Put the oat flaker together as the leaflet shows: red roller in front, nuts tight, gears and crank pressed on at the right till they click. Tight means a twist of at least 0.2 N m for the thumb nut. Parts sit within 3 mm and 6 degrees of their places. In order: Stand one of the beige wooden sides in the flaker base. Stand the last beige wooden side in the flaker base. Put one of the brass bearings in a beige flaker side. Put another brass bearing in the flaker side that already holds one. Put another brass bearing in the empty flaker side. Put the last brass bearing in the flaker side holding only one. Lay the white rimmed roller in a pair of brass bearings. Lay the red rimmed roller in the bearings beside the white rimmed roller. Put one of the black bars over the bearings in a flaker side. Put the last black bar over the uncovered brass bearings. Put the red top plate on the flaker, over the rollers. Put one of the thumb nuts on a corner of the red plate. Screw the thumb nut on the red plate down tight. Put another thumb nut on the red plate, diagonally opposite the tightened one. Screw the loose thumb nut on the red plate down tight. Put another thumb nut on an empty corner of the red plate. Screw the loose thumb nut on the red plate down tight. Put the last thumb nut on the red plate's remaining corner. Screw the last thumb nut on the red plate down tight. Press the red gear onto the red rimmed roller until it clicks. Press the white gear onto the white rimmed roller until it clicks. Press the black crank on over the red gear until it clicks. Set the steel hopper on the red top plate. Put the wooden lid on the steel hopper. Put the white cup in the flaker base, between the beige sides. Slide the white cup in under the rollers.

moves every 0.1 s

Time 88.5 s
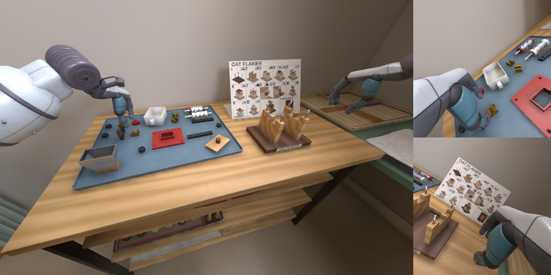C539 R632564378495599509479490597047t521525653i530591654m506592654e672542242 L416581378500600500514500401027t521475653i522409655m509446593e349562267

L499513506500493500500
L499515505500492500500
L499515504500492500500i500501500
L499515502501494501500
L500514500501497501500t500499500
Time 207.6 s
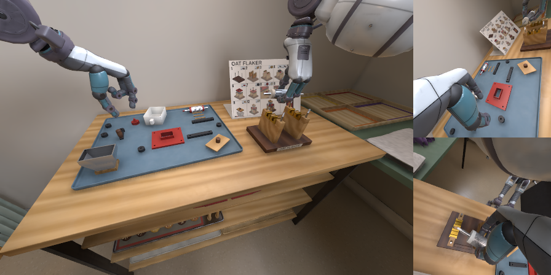C539 R573553381498590544501545410028t521535653i530583655m506584655e637516300 L434553350500600500460500408025t521473653i522411655m509446593e341520249

R510506498503490499500
R509508499502490499500
R509516500501490500500
R508522500500491500500
R507523500500492500500e507508495
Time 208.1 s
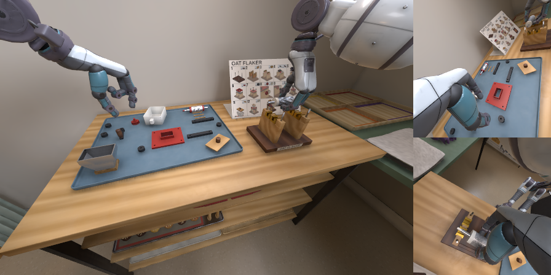C539 R578562381491588546517547413028t521535653i530583655m506584655e641521297 L434553350500600500460500408025t521473653i522411655m509446593e341521249

R505519500500493500500
R503513499501495500500
R501509498
R500503499500499500500
hold
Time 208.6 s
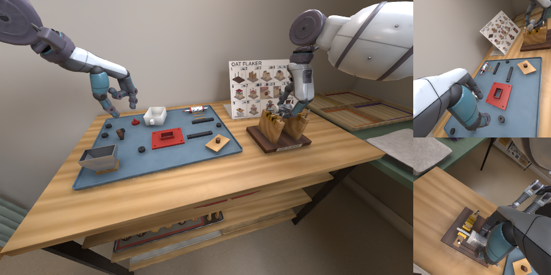C539 R579568381488588545522547415028t522535653i530583655m506583654e643524295 L434554351500600500460500408025t521473653i522411655m509446593e341521249

hold
hold
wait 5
R500498499
R500497499
hold
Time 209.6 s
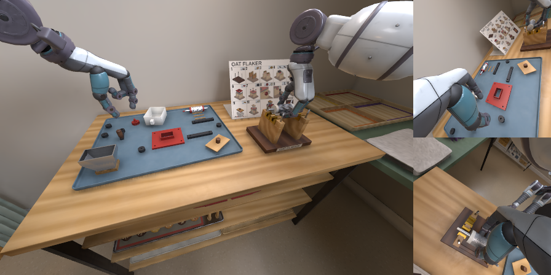C539 R579568381488588545522547415028t522535653i530583655m506583654e643524295 L434554351500600500460500408025t521473653i522411655m509446593e341521249

R501497499500499499500
R502498498
R503498498500499500500
R503499498500499500500
R503499498
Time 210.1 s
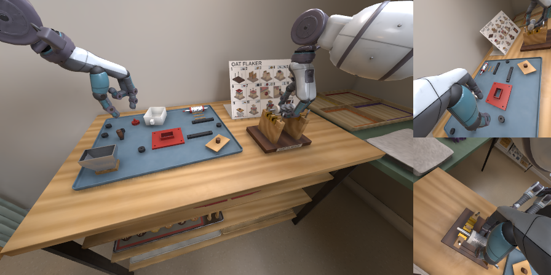C539 R580568381487588545524547415028t522535653i530583655m506583654e644525295 L434554351500600500460500408025t521473653i522411655m509446593e341521249

hold
hold
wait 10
R499499500500501500500
hold
R499500500
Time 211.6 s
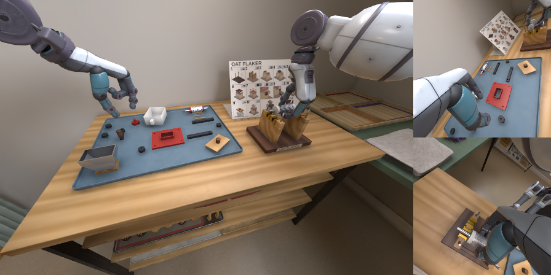C539 R580569381488589545523547415028t522535653i530583655m506584654e644525295 L434554351500600500460500408025t521473653i522411655m509446593e341521249

R500500500
R500501500
R501501499
R501502499
R500502499
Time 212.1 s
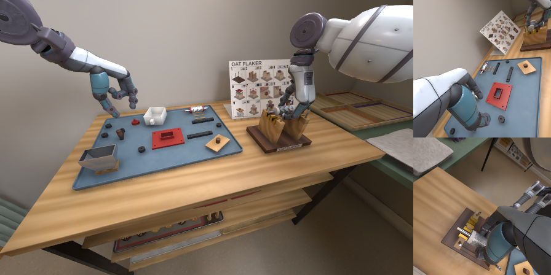C539 R580570381488589545523547415028t521535653i530583655m506584654e644525295 L434554351500600500460500408025t521473653i522411655m509446593e341521249

R500502500
R500502500
R500502499
R500502499
R500501499
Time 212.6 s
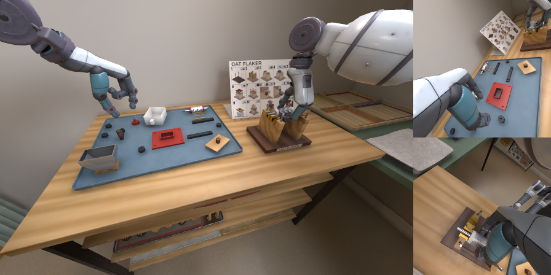C539 R580572381488588545523547415028t521535653i530583655m506584654e644526295 L434554351500600500460500408025t521473653i522411655m509446593e341521249

R500501499
R500502499
R500502499
R499501499e501498498
R499500499
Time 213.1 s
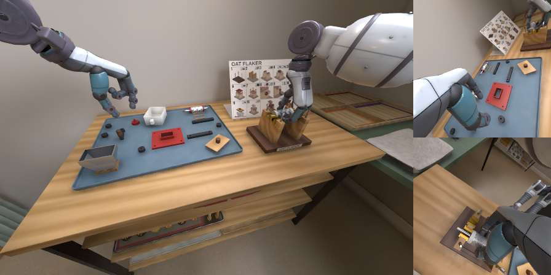C539 R580574381488588545523547415028t522535653i530583655m506584654e644526294 L434553350500600500460500408025t521473653i522411655m509446593e341521249

R500501499
R500498500
hold
hold
hold
